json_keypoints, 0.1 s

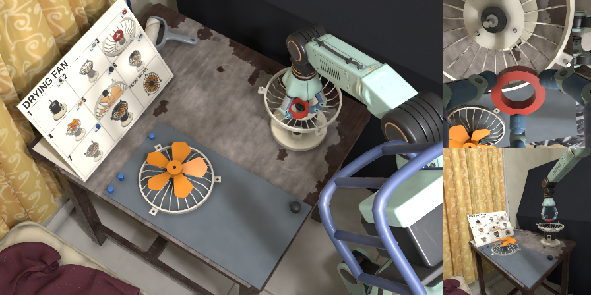R 430 -122 223, 0 1 -100, -81 59 1, 49, tips 0 -31 146, 29 16 146, -28 17 146. Base. Camera -31 670 1664, 32 -35 -88, -76 -65 -2
{"arm": {"points": [429.9, -123.7, 343.3, 457.3, -142.6, 223.0, 402.0, -102.0, 223.6], "thumb": [0.0, -30.9, 146.1], "index": [28.8, 16.2, 146.2], "middle": [-28.4, 16.9, 146.2]}, "base": [0.0, 0.0, 0.000]}

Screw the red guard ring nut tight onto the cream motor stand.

{"arm": {"points": [449.0, -168.1, 333.9, 471.3, -183.1, 213.8, 427.2, -152.2, 213.9], "thumb": [0.0, -18.3, 141.8], "index": [12.7, 7.0, 140.0], "middle": [-12.4, 7.3, 140.6]}, "base": [-0.1, -0.1, 0.000]}
